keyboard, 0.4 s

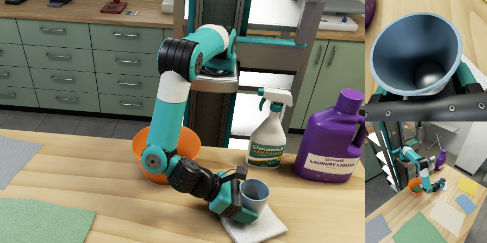R 191 641 530, 88 47 -8, -9 0 -100, 68. Camera 694, 2 59 81, 100 -4 0

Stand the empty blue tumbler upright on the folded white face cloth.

> w1 z26
